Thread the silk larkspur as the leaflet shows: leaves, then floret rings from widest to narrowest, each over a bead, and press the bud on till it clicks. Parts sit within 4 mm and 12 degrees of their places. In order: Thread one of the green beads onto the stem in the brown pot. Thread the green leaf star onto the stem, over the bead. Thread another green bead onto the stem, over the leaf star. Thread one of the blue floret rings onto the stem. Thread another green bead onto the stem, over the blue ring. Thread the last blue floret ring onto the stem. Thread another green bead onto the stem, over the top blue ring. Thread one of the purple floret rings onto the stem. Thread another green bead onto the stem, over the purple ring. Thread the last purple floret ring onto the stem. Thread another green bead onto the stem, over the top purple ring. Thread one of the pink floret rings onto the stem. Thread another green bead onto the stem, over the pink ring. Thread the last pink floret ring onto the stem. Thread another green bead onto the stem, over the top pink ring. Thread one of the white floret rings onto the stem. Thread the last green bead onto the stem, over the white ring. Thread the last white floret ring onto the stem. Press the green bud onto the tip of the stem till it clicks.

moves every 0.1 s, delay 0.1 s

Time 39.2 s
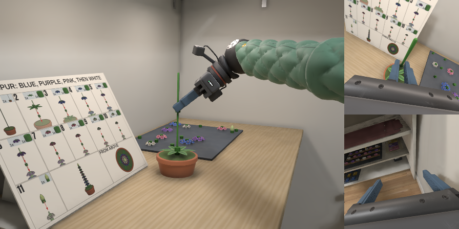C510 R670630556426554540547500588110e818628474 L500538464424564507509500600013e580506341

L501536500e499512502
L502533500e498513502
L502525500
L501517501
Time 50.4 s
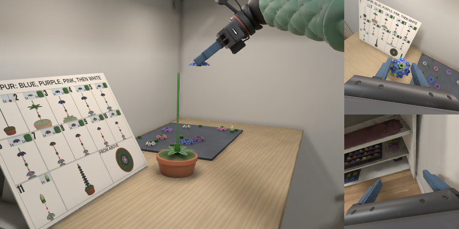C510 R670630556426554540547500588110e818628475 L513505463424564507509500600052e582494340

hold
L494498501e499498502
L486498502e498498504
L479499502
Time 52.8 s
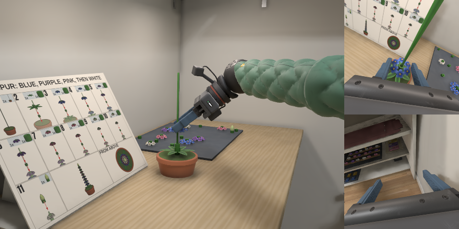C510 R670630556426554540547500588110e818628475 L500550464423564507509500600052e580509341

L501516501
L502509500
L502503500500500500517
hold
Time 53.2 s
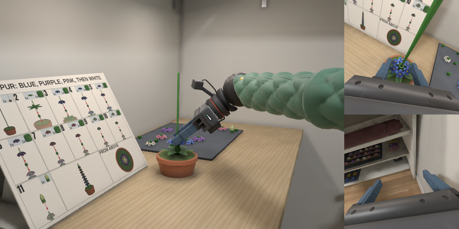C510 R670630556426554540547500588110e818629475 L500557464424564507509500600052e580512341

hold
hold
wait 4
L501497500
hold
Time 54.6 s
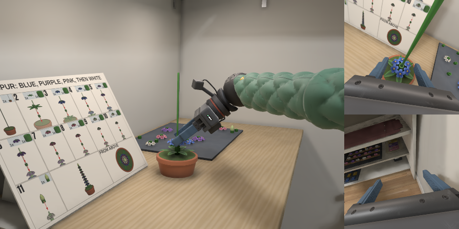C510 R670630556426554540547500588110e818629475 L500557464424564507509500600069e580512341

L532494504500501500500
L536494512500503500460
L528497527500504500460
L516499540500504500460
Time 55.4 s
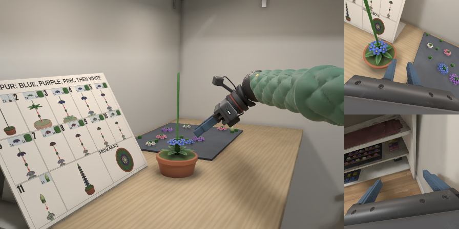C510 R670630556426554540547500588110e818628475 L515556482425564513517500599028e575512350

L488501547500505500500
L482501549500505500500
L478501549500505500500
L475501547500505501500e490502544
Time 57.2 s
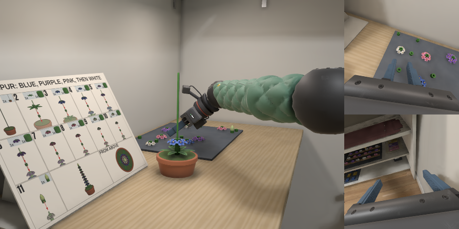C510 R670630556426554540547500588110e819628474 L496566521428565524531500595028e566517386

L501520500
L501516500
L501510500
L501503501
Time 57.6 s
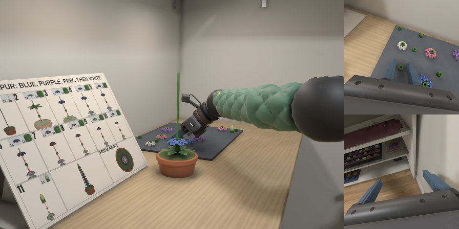C510 R670630556426554540547500588110e819628474 L496574521428565524531500595028e566521387

L502499501500500501500
hold
hold
L500498500500500500482
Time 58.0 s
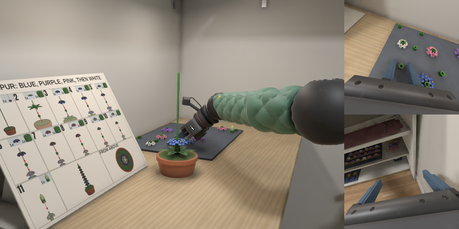C510 R670630556426554540547500588110e819628474 L496575521427564524531500595028e566522387

hold
L501498500
hold
L502497500
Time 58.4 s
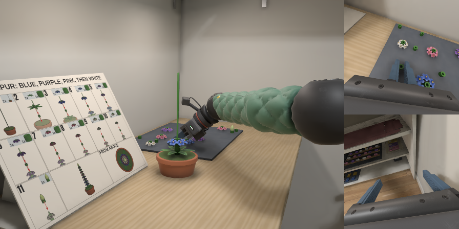C510 R670630556426554540547500588110e819628474 L496575521427564524531500595013e566522387

L501488500
L501476500
L503462496500498500500
L505452490500497500500e500478493
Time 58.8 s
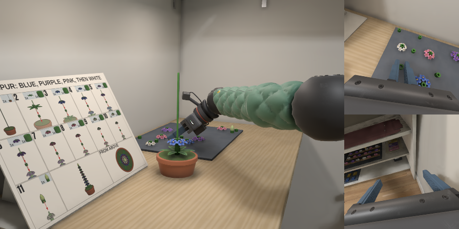C510 R670630556426554540547500588110e819628474 L496569521427564524531500595013e566520386

L508450480500496500500e501476485
L512453472500496500500
L514458466500496500500
L515461463500496500500
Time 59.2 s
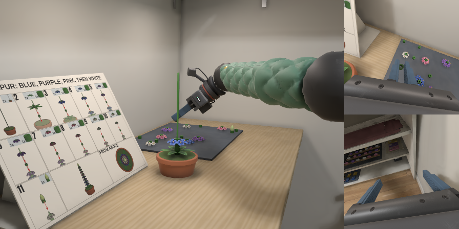C510 R670630556426554540547500588110e819628474 L500549511426564520526500597013e567510379

L515462461499496500500
L516462460499495499500
L516463461500495499500
L516462460500495500500e511486469
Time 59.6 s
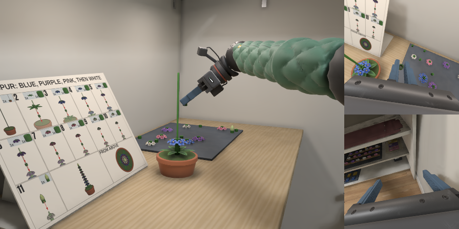C510 R670630556426554540547500588110e819628474 L506534494425564515520500598013e571504365

L516462460500496500500e512486470
L516462461499496500500e513486469
L514462460499496500500
L509462460500496500500
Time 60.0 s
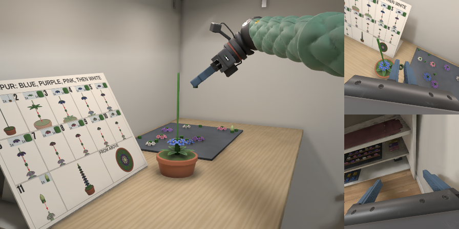C510 R670630556426554540547500588110e819628475 L512520479424564511515500599013e576498351

L498464464500496500500
L488470471
L482481484
L482493495500499500500
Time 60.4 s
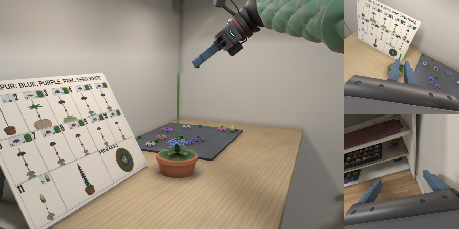C510 R670630556426554540547500588110e818628475 L510505463424564508510500600013e581494340

L489499501
hold
hold
hold
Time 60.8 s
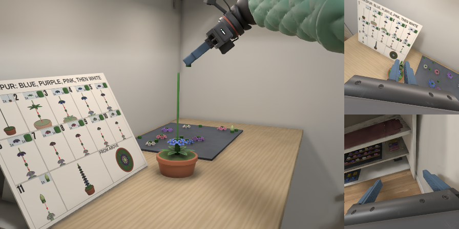C510 R670630556426554540547500588110e818628475 L506505463424564507509500600013e581494341

L495498502
L488499504
L485501504
L487502504
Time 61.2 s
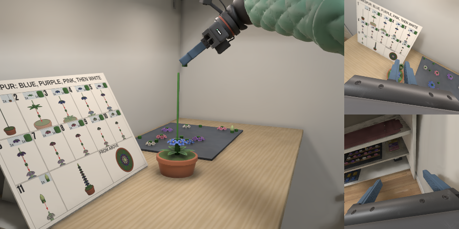C510 R670630556426554540547500588110e818628475 L503505463424564507509500600013e580494342

L494504502
L500505501e500502499
L502507500e500501500
L501508501
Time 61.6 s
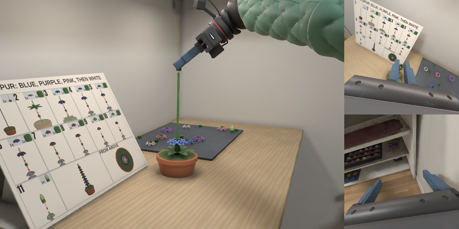C510 R670630556426554540547500588110e819628475 L500508464424564507509500600013e580495343

L501513501
L501519500
L501528500
L502535500
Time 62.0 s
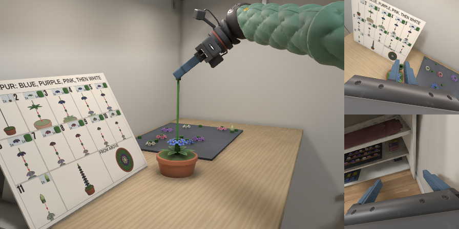C510 R670630556426554540547500588110e818628475 L499515464424564507509500600013e580497343

L502538501
L502540501e500514497
L501539500
L501539500
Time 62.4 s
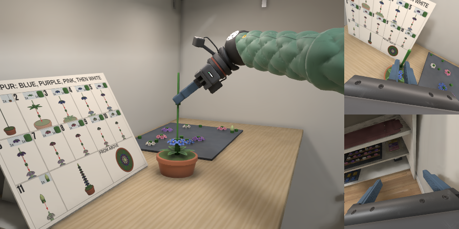C510 R670630556426554540547500588110e818628475 L500530464424564507509500600013e580503341

L501538500
L501535500
L502529500
L502520500
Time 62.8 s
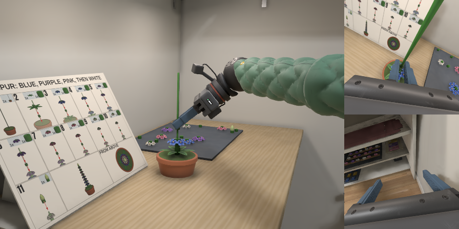C510 R670630556426554540547500588110e819628475 L499547464424564507509500600013e580509341

L502509501
L501503501500500500515
hold
hold
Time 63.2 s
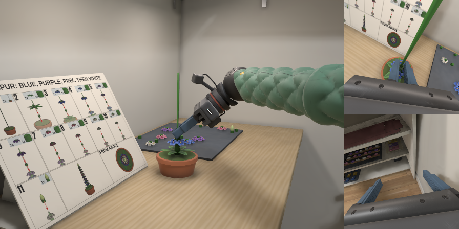C510 R670630556426554540547500588110e819628475 L500553464424564507509500600013e580512341

hold
hold
hold
L511498499e502496498
L522498499e503498493
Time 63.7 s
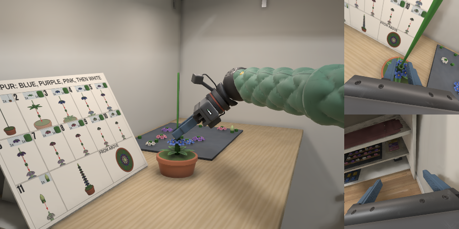C510 R670630556426554540547500588110e819628475 L500553464424564507509500600028e580512341

L532497503e502501496
L535499511e498502504
L527501528e489502523
L515502544500499500540e481502542
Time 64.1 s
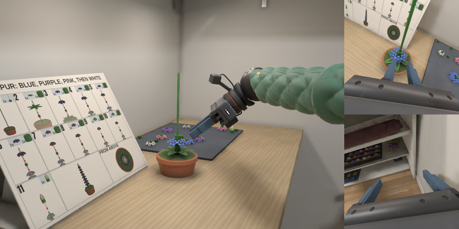C510 R670630556426554540547500588110e819628475 L512553467424564507509500600028e580511340

L505503554500498500500e478502552
L499502554
L498502553500499500500
L498501553500499500500
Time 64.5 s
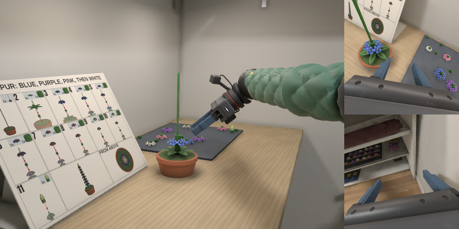C510 R670630556426554540547500588110e818628475 L513555489424564505507500600067e572512359

L498502555500499500500
L497502554500499501500
L497503553500499501500e492501558
L497505552500499500500
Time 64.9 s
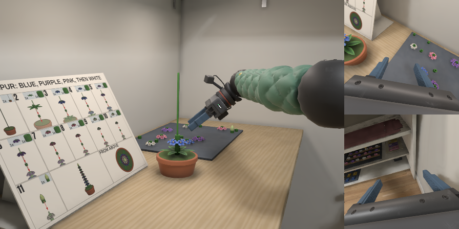C510 R670630556426554540547500588110e818628474 L512557512424564504505500600068e566513382

L497509550500499500500
L498514542500499501500
L499516530
L500514515
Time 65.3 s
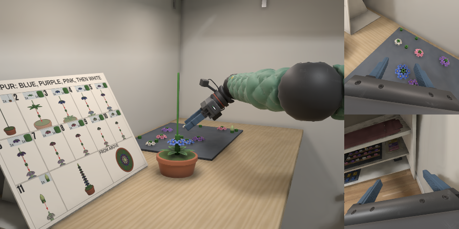C510 R670630556426554540547500588110e818628474 L510562532423564502503500600068e565515404

L501508505
hold
hold
hold
L500508500
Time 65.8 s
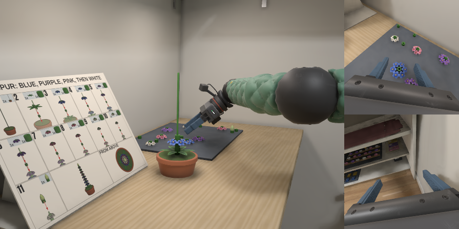C510 R670630556426554540547500588110e818628474 L510566534423564503503500600068e565518408

L499517499
L499521499
L500517500
L502511500
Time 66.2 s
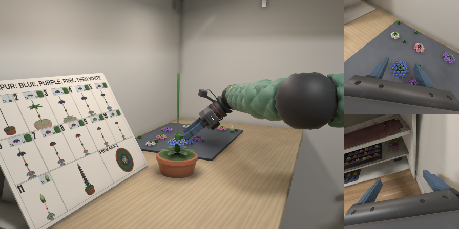C510 R670630556426554540547500588110e818628474 L509572534423564503503500600068e565521408

L502503500
L501499500
L501498500500500500479
hold
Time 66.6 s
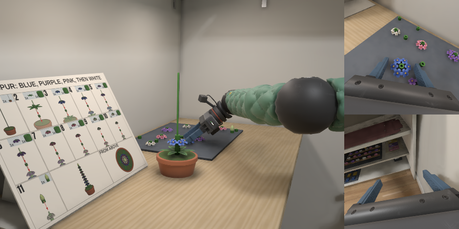C510 R670630556426554540547500588110e818628474 L509575534423564503504500600068e565523408

hold
hold
L501497500
L501488500
